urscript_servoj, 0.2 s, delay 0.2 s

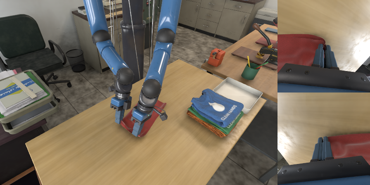R joints -26 10 78 -19 -74 -22, 534 -75 37, 36 -18 -92, -70 59 -39, 2. L joints -17 22 60 12 -62 -114, 602 9 35, 28 -28 -92, 74 -55 39, 8. Torso joints 778. Base. Camera 1023 4 650, -75 3 -66, 3 100 0
servoj([-0.4484, 0.1717, 1.3620, -0.3324, -1.2868, -0.3871]) # right
rq_move(249) # right
servoj([-0.3045, 0.3882, 1.0477, 0.2088, -1.0813, -1.9842]) # left
rq_move(233) # left
set_torso([0.778])
set_base([0.000, 0.000, 0.0000])

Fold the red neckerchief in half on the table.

servoj([-0.4364, 0.1813, 1.3448, -0.3494, -1.2713, -0.3891]) # right
rq_move(255) # right
servoj([-0.3112, 0.4128, 1.0062, 0.2122, -1.0515, -1.9826]) # left
rq_move(237) # left
set_base([0.000, 0.000, 0.0001])
